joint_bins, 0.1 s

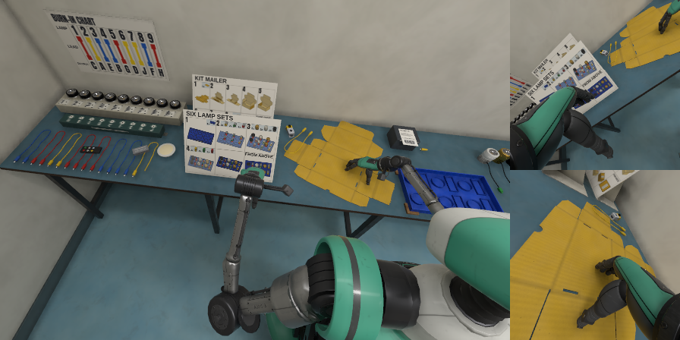R joints 51 10 -37 48 55 -57 -41, 623 -73 818, 0 -1 -100, 61 79 -1, 96, tips 15 -12 123, 21 106 124, 4 107 125, -13 107 122, -28 104 102. L joints -17 39 45 137 57 -95 5, 335 401 1039, 0 0 -100, -100 0 0, 96, tips 15 12 123, 21 -106 124, 4 -106 125, -13 -107 122, -28 -104 102. Torso joints 313. Base. Camera -78 386 1746, 58 4 -82, 13 -99 5

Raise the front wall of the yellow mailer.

128 128 128 127 128 128 128 255 128 128 128 128 128 128 128 128 128 128 128 128 128 128 128 128 128 128 128 128 128 128 255 128 128 128 128 128 128 128 128 128 128 128 128 128 128 128 128 128 128 128
